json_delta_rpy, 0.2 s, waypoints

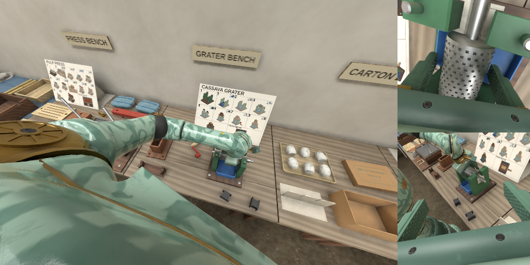R 339 -313 1148, 21 91 -35, 97 -24 -5, 110. L 447 84 873, 30 9 -95, -91 -28 -31, 74. Base. Camera 103 41 1454, 52 34 -79, 55 -84 0

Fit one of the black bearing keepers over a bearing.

{"right": {"position": {"x": -0.1, "y": 0.1, "z": 0.2}}, "left": {"position": {"x": -0.2, "y": 0.6, "z": 19.6}, "rotation": {"roll": 0.4, "pitch": 0.3, "yaw": 0.0}}, "base": {"forward": 0.2, "left": 0.1, "turn_left": 0.0}}
